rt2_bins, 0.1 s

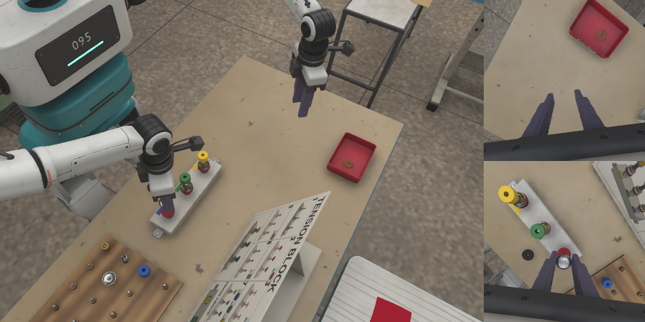R 421 -85 84, 0 0 -100, 75 -67 0, 31. L 534 338 130, 0 0 -100, 73 -68 0, 44. Base. Camera 801 -361 915, -30 48 -83, 82 58 3

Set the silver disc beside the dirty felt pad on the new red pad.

0 128 128 127 128 128 128 204 128 128 128 128 128 128 168 128 128 128
